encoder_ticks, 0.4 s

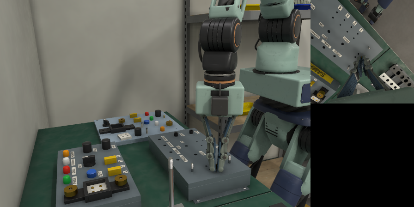R joints -29 37 4 111 -5 32 -23, 414 246 52, 0 0 -100, -86 50 0, 4. Torso joints 380. Base. Camera 713 704 348, -31 -91 -28, -94 33 -3
1716,2464,2096,3314,1995,2417,1783,4,380,0,0,2048

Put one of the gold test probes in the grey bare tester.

1716,2462,2096,3315,1995,2418,1783,19,380,0,0,2048
